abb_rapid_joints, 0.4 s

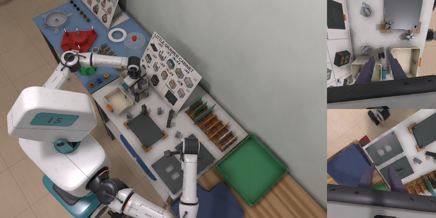R joints 111 79 -88 115 -76 109 -91, 356 -381 244, 0 0 -100, 77 64 0, 40. L joints 97 19 -99 71 -81 85 -40, 552 106 125, 0 0 -100, -100 2 0, 44. Torso joints 346. Base. Camera 30 -464 1402, 37 26 -89, 65 -76 5
T_ROB_R: MoveAbsJ [111.3,78.8,-87.8,115.0,-76.0,109.0,-91.4], vmax, fine, tool0;
T_ROB_R: g_MoveTo 39.7;
T_ROB_L: MoveAbsJ [97.1,19.4,-99.4,71.2,-81.5,85.5,-40.4], vmax, fine, tool0;
T_ROB_L: g_MoveTo 44.1;
Set_torso [346.1];
Set_base [0.0,0.0,0.0];

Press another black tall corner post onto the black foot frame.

T_ROB_L: MoveAbsJ [93.4,19.1,-100.8,70.8,-83.8,81.9,-41.0], vmax, fine, tool0;
